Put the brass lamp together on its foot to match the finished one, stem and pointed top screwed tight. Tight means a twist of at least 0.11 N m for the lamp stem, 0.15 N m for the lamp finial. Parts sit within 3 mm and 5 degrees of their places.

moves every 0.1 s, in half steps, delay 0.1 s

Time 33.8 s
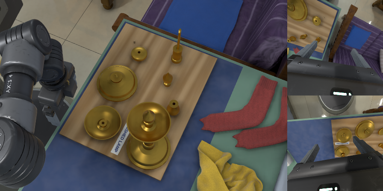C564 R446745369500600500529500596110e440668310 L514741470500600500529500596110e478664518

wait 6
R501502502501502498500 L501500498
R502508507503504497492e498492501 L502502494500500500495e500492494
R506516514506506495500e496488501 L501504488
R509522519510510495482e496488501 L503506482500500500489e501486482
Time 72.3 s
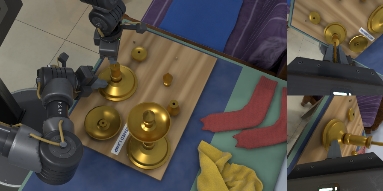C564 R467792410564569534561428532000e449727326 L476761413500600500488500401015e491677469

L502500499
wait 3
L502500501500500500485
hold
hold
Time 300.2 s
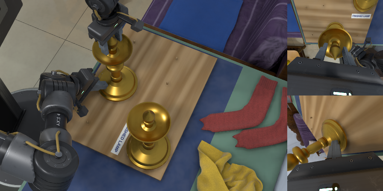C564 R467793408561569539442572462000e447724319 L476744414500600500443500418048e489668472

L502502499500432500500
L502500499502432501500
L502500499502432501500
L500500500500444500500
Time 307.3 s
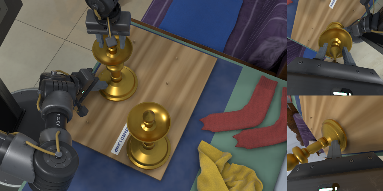C564 R467793408561569539442572462000e447724319 L476744414501600500400501509048e488666472

L501502498500466500500
L501502498500444500500
L502500501500434500500
L502500501500432500500
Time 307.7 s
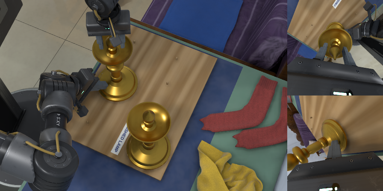C564 R467793408561569539442572462000e447724319 L476744414501600500401501489048e488667472

L502500501500432500500
L502500499500432500500
L502500499500432500500
L502502501500432500500
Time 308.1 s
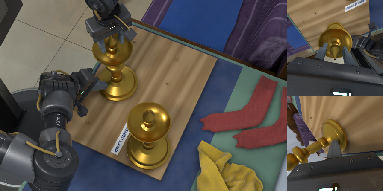C564 R467793408561569539442572462000e447724319 L476744414500600501419501441048e489668472

L502502501500442500500
L502502501500466500500
L502500499
L501500498500498500500
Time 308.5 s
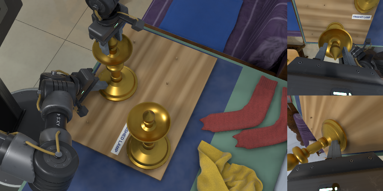C564 R467793408561569539442572462000e447724319 L476744414500600501442501419048e489668472

hold
hold
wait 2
L502502501500500500492
hold
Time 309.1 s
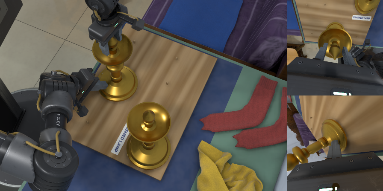C564 R467793408561569539442572462000e447724319 L476744413500600501443501418047e489668471

L502500501500500500492
L502500501500500500492
hold
L502502501500500500492
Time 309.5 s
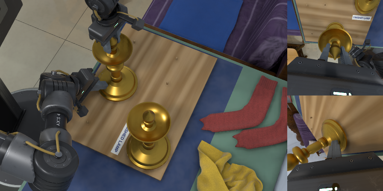C564 R467793408561569539442572462000e447724319 L476744413501600501443501418032e489668472

hold
L502500501500500500492
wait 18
L502500501499504502500
L502502501499512502500
L502502501500520500500
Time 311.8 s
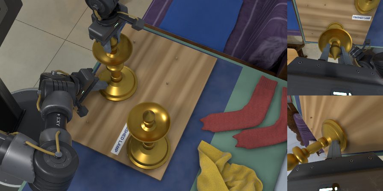C564 R467793408561569539442572462000e447724319 L476744414500600500441500420031e489668472

L502502501500522500500
L502502501500518500500
L502500501500512500500
L502502501500510500500
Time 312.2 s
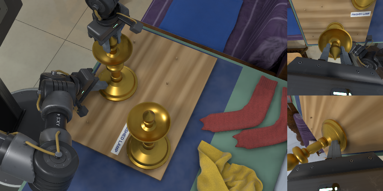C564 R467793408561569539442572463000e447724319 L476744413500600500432501427031e489668472

L502500501500498500500
hold
hold
hold
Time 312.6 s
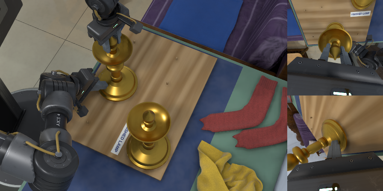C564 R467793408561569539442572463000e447724319 L476744413500600500432501427031e489668472

hold
L502500501500498500517
hold
hold
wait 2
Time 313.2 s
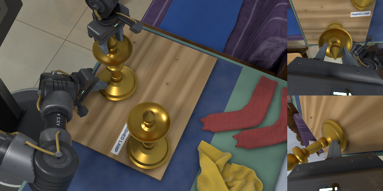C564 R467793408561569539442572462000e447724319 L476744414501600500433501426048e489668472

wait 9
R499510498 L499498502500500500532
R497504497 L496492505e492480506
R495496496 L491484510e486462513
R491486495 L485476515e480452517
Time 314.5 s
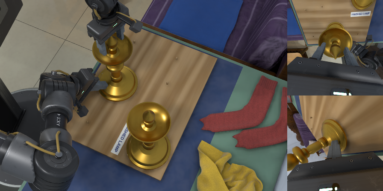C564 R467793408560569539442572462000e447723319 L475743414501600500433501426074e487664473

R488474492 L476474524e478448527
R482472489 L471474535e475448535
R482474484 L472482540e477454537
R480474482499500502540 L476488539e477460535
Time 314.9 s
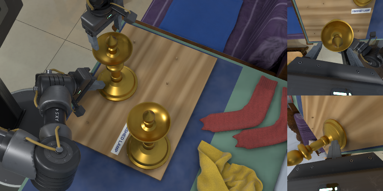C564 R464788406560570539442572462000e449717320 L471738419501600500433501426080e483654479

R481476478498498501540 L486494533e482470532
R481476478498496501540 L495496532e484478533
R484476477498496501540 L503500534e486482535
R484478477499496504539 L508500538
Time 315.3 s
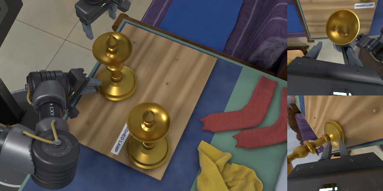C564 R461784402559570539442571460031e450711320 L468737425501600500433501426080e480650484

R487478473499496504500 L513500541
R487478471499494504500 L518500545
R488480469498494501500 L526500547
R487482465497492503500 L532500549e491504554
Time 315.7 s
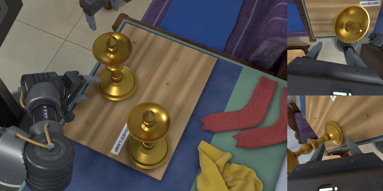C564 R457779397556572541441569458070e448704313 L471737435501600500433500426080e478650495

R488482463497492503500 L537500552e481492551
R486480463497492503500 L539500553e479490550
R487482467497492503500 L536500548
R491488472499492504500 L532500540
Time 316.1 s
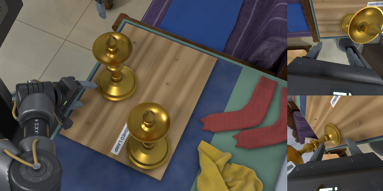C564 R455776390553574542442567454070e443702305 L478737443500600500433500426080e476649503

R495492480 L525500530
R496496486499496502500 L518498518
R496498493 L508498509
R499498498
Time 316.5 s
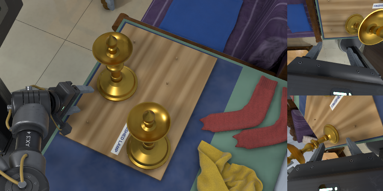C564 R454774386549575543443566451070e438701297 L483737450500600500433500426080e474651509

hold
hold
hold
hold
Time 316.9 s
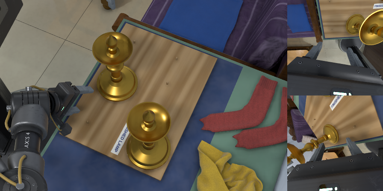C564 R454773386549575543443566450070e438701297 L483737450501600500433501426080e474651509

hold
R500502500 L499500498
hold
hold
hold
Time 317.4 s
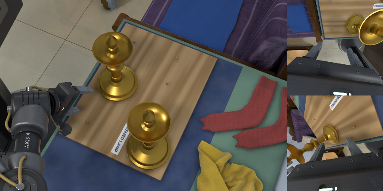C564 R454774386549575543443566450070e438701297 L483737450501600500433501426080e474651509

hold
hold
hold
hold
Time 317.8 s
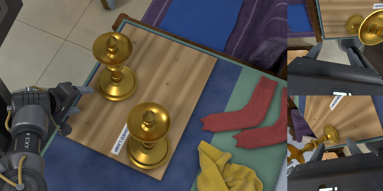C564 R454774386549575543443566450070e438701297 L483737450501600500433501426080e474651509

hold
hold
hold
hold
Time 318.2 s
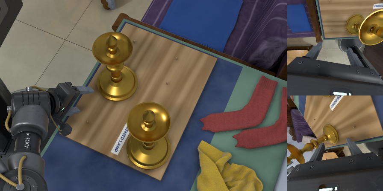C564 R454774386549575543443566450070e438701297 L483737450501600500433501426080e474651509

done
